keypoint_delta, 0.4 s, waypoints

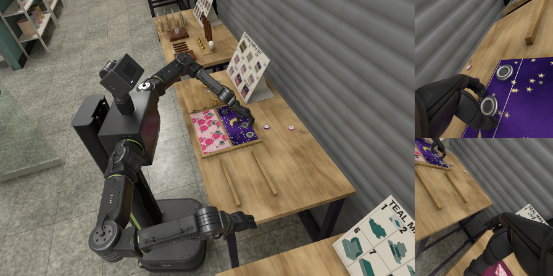R -12 867 440, 0 100 0, 85 0 53, 81, tips 13 -10 103, 18 89 104, 3 89 105, -11 90 102, -24 88 86. L 76 1047 1153, 2 100 0, -96 2 27, 49, tips 13 -9 105, 20 -71 105, 5 -71 106, -8 -34 53, -18 -34 48. Base. Camera 1065, -9 70 71, 99 13 0

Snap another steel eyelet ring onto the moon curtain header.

R500500500 L499497501495500502506499498t500505500i500499500m500499500r500500500l500500500 B500500500
